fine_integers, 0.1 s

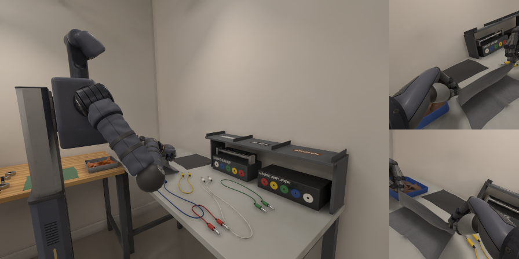R 451 -1 101, 27 42 -86, 91 17 37, 0, tips 13 39 125, 21 49 125, 4 50 126, -13 47 122, -27 49 109. L 451 219 97, 29 -41 -86, -91 15 -38, 0, tips 14 -47 124, 24 -51 126, 4 -49 126, -12 -47 122, -28 -49 109. Base. Camera -33 -955 432, 58 80 -15, 81 -59 -2
45148,-140,10063,-18238,-23757,-8037,0,1312,3893,12500,2075,4875,12512,426,4989,12611,-1265,4713,12206,-2720,4897,10935,45118,21865,9716,18610,-23634,8100,0,1391,-4741,12417,2386,-5071,12578,398,-4885,12557,-1249,-4695,12184,-2785,-4851,10898,0,0,0

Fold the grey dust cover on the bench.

43693,-257,8563,-18375,-23883,-8315,0,1709,5959,11719,1961,3868,12083,469,4345,12278,-1265,4707,12207,-2754,4925,10933,43738,21888,8413,18756,-23764,8340,0,1704,-6466,11717,2031,-3784,12106,490,-4365,12298,-1247,-4746,12180,-2776,-4848,10899,18,1,-1
